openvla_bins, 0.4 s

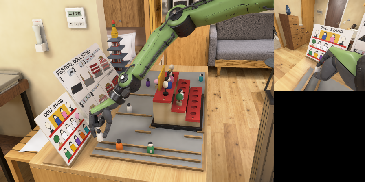R -138 159 889, -3 100 3, -100 -3 9, 11, tips 15 28 124, 16 63 126, 7 44 69, -10 41 61. Base. Camera 592, -7 -89 -45

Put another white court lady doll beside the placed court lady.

126 98 113 128 128 128 0 128 128 128 128 128 128 128 128 128 128 128 128 128 128 128
